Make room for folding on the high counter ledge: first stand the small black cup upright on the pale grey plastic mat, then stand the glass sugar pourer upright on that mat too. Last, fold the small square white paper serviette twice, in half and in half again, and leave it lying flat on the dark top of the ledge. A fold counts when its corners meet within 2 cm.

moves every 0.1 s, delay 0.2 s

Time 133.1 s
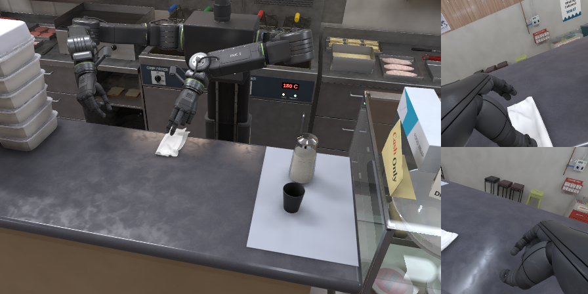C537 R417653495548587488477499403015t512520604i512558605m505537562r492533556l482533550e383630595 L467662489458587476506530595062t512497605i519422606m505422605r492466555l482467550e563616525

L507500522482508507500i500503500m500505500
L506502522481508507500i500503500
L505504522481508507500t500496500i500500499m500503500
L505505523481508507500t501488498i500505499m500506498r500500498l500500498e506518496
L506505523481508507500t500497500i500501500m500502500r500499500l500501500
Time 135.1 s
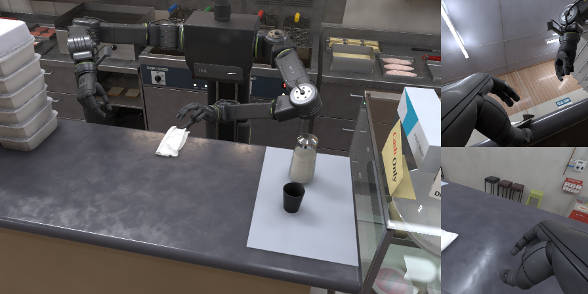C537 R417653495548587488477499403015t512520604i512558605m505537562r492533556l482533550e383630595 L472674511429526435507595530043t512489604i519432606m505433605r492466556l482467550e573662523

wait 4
R507499504501497499500t500497500i500504500
R514499508503493497500t500491500i500509500
R523500511505489495500t500486500i500514500
R530500513506486494500t500483500i500516500
R535502513506484494500t500482500i500517500
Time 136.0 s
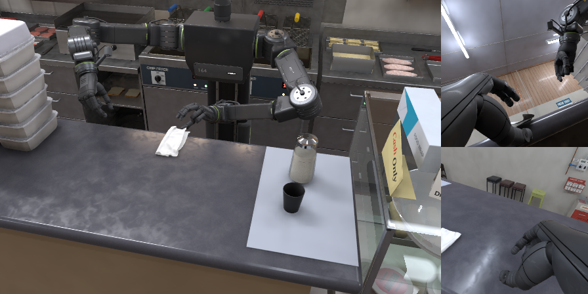C537 R420653496550586492481502402023t512515605i512564605m505537562r492533556l482533550e383630594 L472674511429526435507595530043t512489604i519432606m505433605r492466556l482467550e573662523

R537503512506483493500t500482498i500517498 L502500500
R538505509507483493500
R539506507507483493500
R539508502508483493500
R540510498507484493500 L501499501
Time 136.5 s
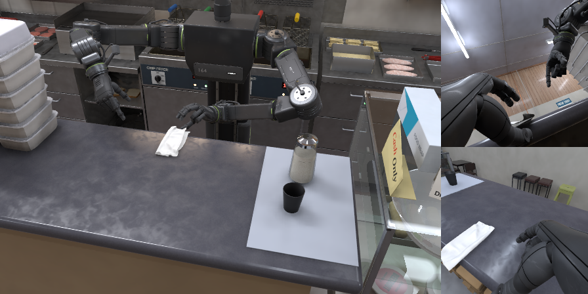C537 R433654501558581511504511401059t512490603i512588604m505537562r492533556l482533550e385632588 L472674510429526435507595530043t512489604i519432606m505433605r492466556l482467550e573662523

R540513494507485493500
R539517492507486494500e521508467
R534518493506488494500
R528518495505490495500
R521514497503493497500 L500499499
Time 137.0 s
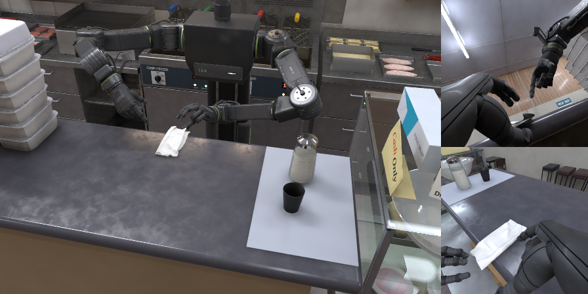C537 R449659499560573532527520406061t512489603i512589603m505537562r492533556l482533550e392635576 L472674510429526435507595530043t512489604i519432606m505433605r492466556l482467550e573662523

R515511499502495498500 L500499496e503504502
R509511500501497499500 L500498492
R506512501 L500498488e506507503
R503513501 L499498486
R502512501 L498499486e504507503
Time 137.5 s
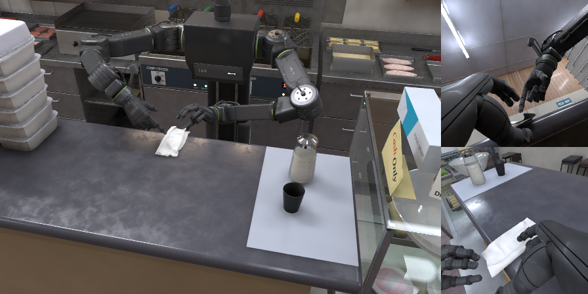C537 R456665498560569541536522409061t512489603i512589603m505537562r492533556l482533550e395638571 L472674508429526435507595530043t512489604i519432606m505433605r492466556l482467550e574663524

R501510501 L498499487
R500508501 L499500489e502508504
L499500493
R501503502 L500500495e502510504
hold
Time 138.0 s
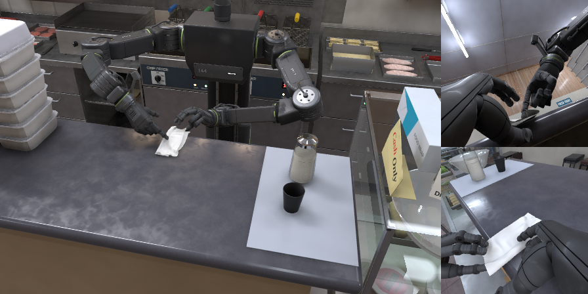C537 R456669498560569541536522409061t512489603i512589603m505537562r492533556l482533550e395640571 L470673502429526435507595530043t512489604i519432606m505433605r492466556l482467550e575666525

hold
hold
hold
hold
hold
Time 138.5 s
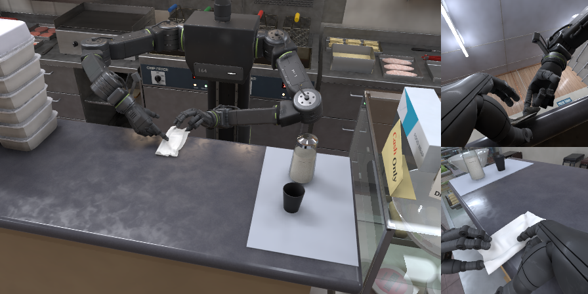C537 R456670498560569541536522409061t512489603i512589603m505537562r492533556l482533550e395640571 L470673501429526435507595530043t512489604i519432606m505433605r492466556l482467550e576668526

R500500501
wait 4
Lt500494500i500505500m500505500
hold
Li500505500
Lt500496500i500506500m500504500
Lt500496500i501506500m500504500
Li500506500m500504500
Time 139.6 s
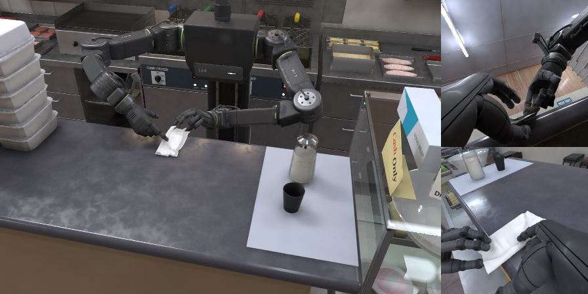C537 R456670498560569541536522409061t512489603i512589603m505537562r492533556l482533550e395640571 L470673501429526435507595530033t513483604i519438606m505437605r492466556l482467550e576668526

Lt500496500i500506500m500504500
Lt500496500i500506500m500504500
Lt500496500i500506500m500504500
Lt500496500i500506499m500504500
Lt500496500i500506499m500504500
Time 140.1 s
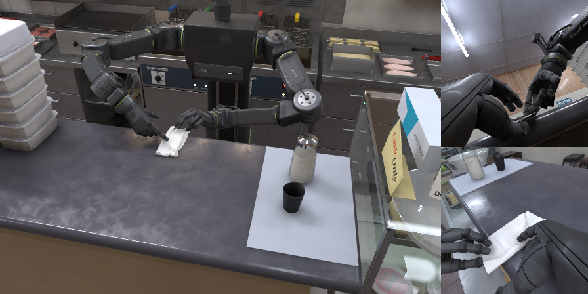C537 R456670498560569541536522409061t512489603i512589603m505537562r492533556l482533550e395640571 L470673501429526435507595530019t513478604i520447606m505444605r492466556l482467550e576668526

Lt500495500i500506500m500504500
Lt500495500m500504500
Lt500495500i500505500m500504500
Lt500495500i500505499m500504500
Lt500495500i500506499m500505500
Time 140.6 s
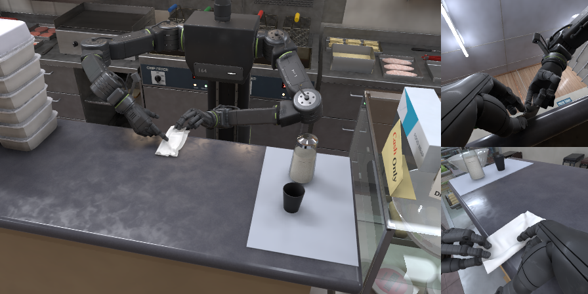C537 R456670498560569541536522409061t512489603i512589603m505537562r492533556l482533550e395640571 L470673501429526435507595530006t513471605i520455606m505450605r492466556l482467550e576668526

Lt500495500m500505500
Lt500494500m500505500
Lt500493499m500505500
Lt501491499m500505500
Lt501494498i499502499m500502499
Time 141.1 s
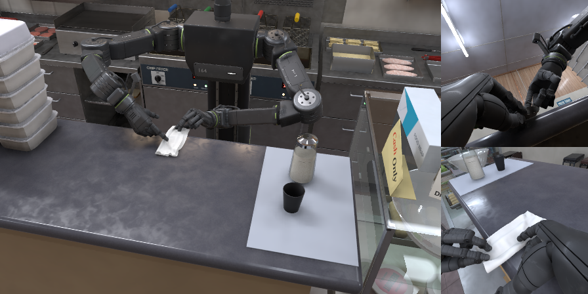C537 R456670498560569541536522409061t512489603i512589603m505537562r492533556l482533550e395640571 L470673501429526435507595530000t511468606i521460605m505457606r492466556l482467550e576668526

Lt502489497i498504499m500503498r500500499l500500499
Lt502485496i498505498m500506497r500500497l500500498
hold
Ll501500498
Lr500500498l501500498
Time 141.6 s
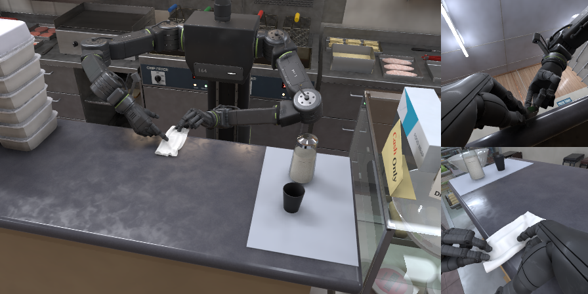C537 R456670498560569541536522409061t512489603i512589603m505537562r492533556l482533550e395640571 L470673501429526435507595530000t512467606i521459605m506457606r492466554l482467549e576668526

Lt501486496r500500498
Lr500500498l500500498
Lr500500498l500500498
hold
Lr500499498l500499499
Ll500499499
hold
Lr500499499l500499499
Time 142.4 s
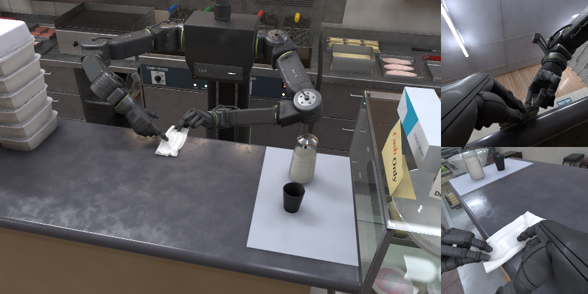C537 R456670498560569541536522409061t512489603i512589603m505537562r492533556l482533550e395640571 L470673501429526435507595530000t512466606i521459605m506456607r492465548l482465544e576668526

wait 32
L501496501502500499500
L501492501504500499500e503501501
L500489500507500499500
L500487499509500499500e504501501
L500487499510500498500
L500487499511500497500
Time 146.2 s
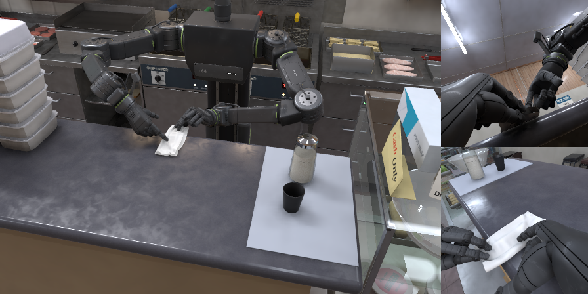C537 R456670498560569541536522409061t512489603i512589603m505537562r492533556l482533550e395640571 L470672501429530436508593535000t512466606i521459605m506456607r492465548l482465544e577667526

L500486497513500497500
L499485496516500497500
L500486494518500496500
L500486494519500496500
L500486493519500495500e500473495
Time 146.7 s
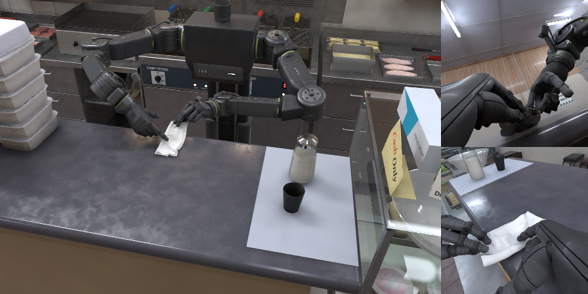C537 R456670498560569541536522409061t512489603i512589603m505537562r492533556l482533550e395640571 L470667500431544443511585552000t512466606i521459605m506456607r492465548l482465544e578662525

L499487492519500496500
L499487492519500496500
L498489492519500496500
R500500501 L498489491519500495500
L498490490519500495500e496472496
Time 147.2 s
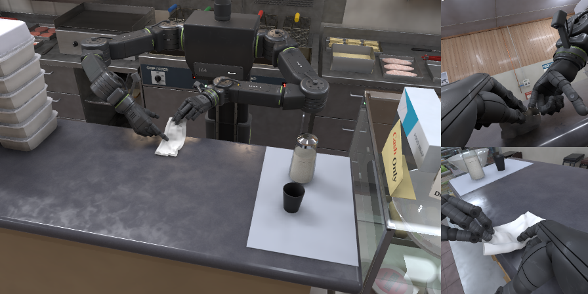C537 R456670498560569541536522409061t512489603i512589603m505537562r492533556l482533550e395640571 L469662496434563459517565574000t512466606i521459605m506456607r492465548l482465544e577653523

Re502501498 L498491490519500495500
R501499502 L499492489519500496500
L499492488519500496500
L499494488520500496500
L499495488519500496500
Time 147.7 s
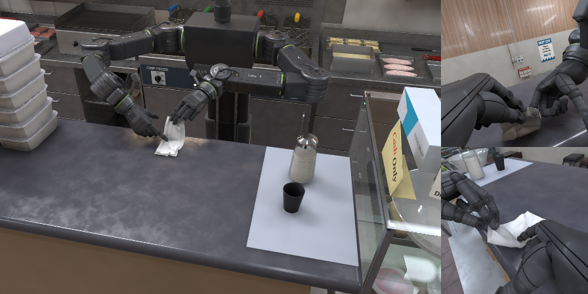C537 R456670498560569541536522409061t512489603i512589603m505537562r492533556l482533550e395640571 L468660492439576478520542588000t512466606i522459605m506456607r492465548l482465544e576642522

L499495488519500496500
L498496488518500496500
L498497488518500496500
L498498489515500497500
L499499491512500498500
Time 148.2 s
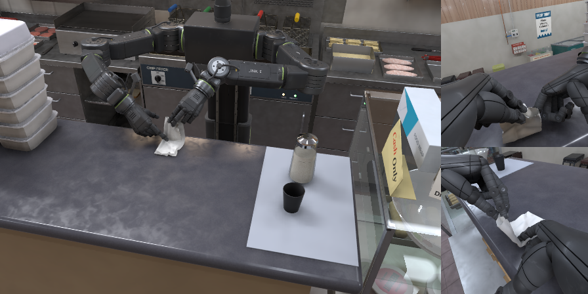C537 R456670498560569541536522409061t512489603i512589603m505537562r492533556l482533550e395640571 L467659488444582497522518596000t512466606i522459605m506456607r492465548l482465544e572637521

hold
L501499498503500499500
hold
hold
hold
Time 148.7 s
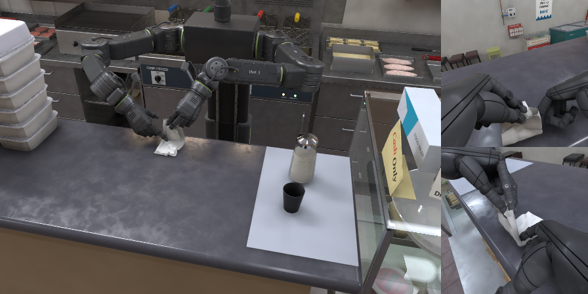C537 R456670498560569541536522409061t512489603i512589603m505537562r492533556l482533550e395640571 L467659485446584508523505597000t512466606i522459605m506456607r492465548l482465544e569636521

hold
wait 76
L500500499503500499500
L500500496506500499500
L499501493510500498500
L498502492512500498500e486497498
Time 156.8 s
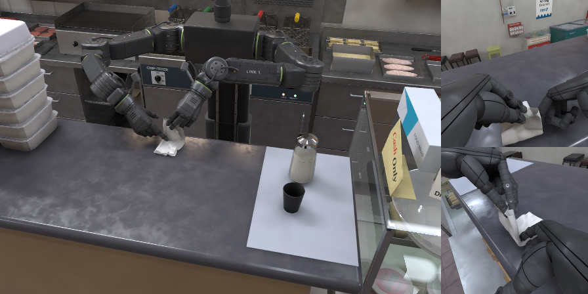C537 R456670498560569541536522409061t512489603i512589603m505537562r492533556l482533550e395640571 L467659484447584510523502597000t512466606i522459605m506456607r492465548l482465544e569636521

R501499500 L497502491512500498500
R501498500 L498502491511500498500
R499496498 L499502493510500498500
R497493497 L499502494509500498500
R494492495 L499501496507500498500
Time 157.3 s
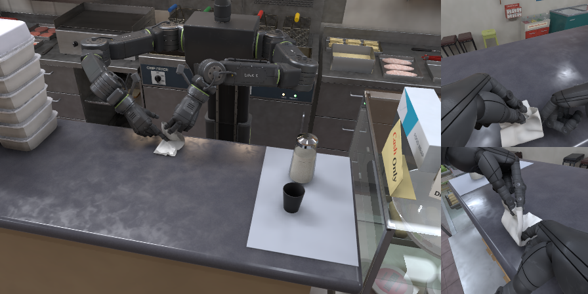C537 R456670497560569541536522409061t512489603i512589603m505537562r492533556l482533550e395639571 L465660480450583525522484596000t512466606i522459605m506456607r492465548l482465544e563635520

R491491495 L499501497506500498500
R487492496 L499500497505499499500
R483493499 L500501498504499499500
R478493503 L500501498504500499500
R475493508 L500502498504500499500
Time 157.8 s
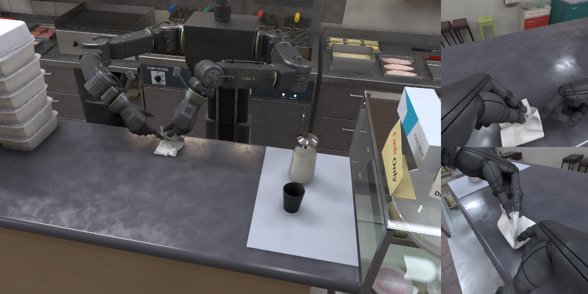C537 R452667495560569541536522409061t512489603i512589603m505537562r492533556l482533550e396639570 L465661479452582531522477595000t512466606i522459605m506456607r492465548l482465544e559635520

R474491510 L500502498
R474490511 L500503497503500500500
R478490511 L499504496503500500500
R482491510 L499505495503500499500
R487493507 L499506494503500499500
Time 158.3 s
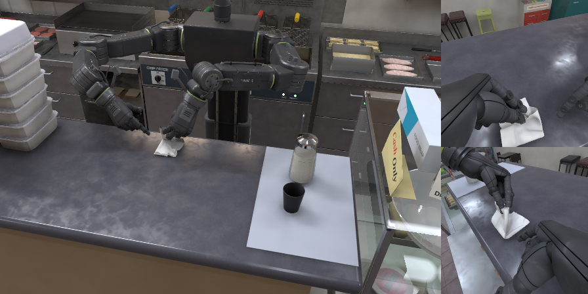C537 R441664498560569541536522409061t512489603i512589603m505537562r492533556l482533550e392638575 L464662477452581535522472593000t512466606i522459605m506456607r492465548l482465544e557636520

R491495504 L499506494503500499500
L499507494504499500500
L500507496503500500500
R500499502 L500505498502500500500
hold
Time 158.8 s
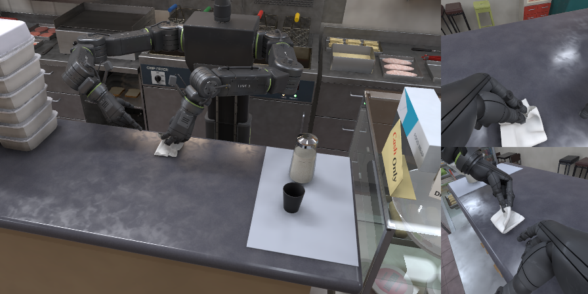C537 R437662500560569541536522409061t512489603i512589603m505537562r492533556l482533550e391638577 L463665475453579539521467592000t512466606i522459605m506456607r492465548l482465544e552637520

hold
hold
hold
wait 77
L502501499503500499500
L502503497506500498500
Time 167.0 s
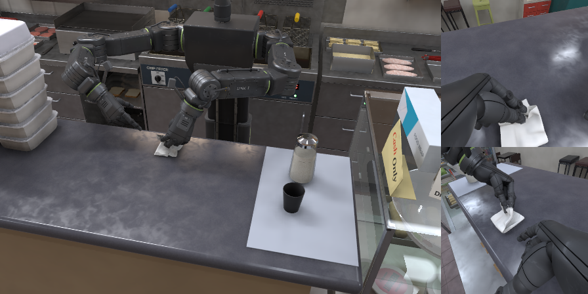C537 R437662500560569541536522409061t512489603i512589603m505537562r492533556l482533550e391638577 L463665474453579540521466592000t512466606i522459605m506456607r492465548l482465544e552638520

L501506495508500498500
L501507495509500498500
L501507495508500499500e479499502
L501506497507500499500
hold
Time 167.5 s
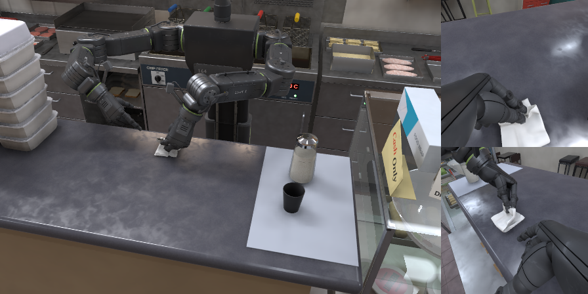C537 R437662500560569541536522409061t512489603i512589603m505537562r492533556l482533550e391638577 L463668472456575549520455587000t512466606i522459605m507456607r492465548l482465544e546638520

hold
hold
L502500501
hold
hold
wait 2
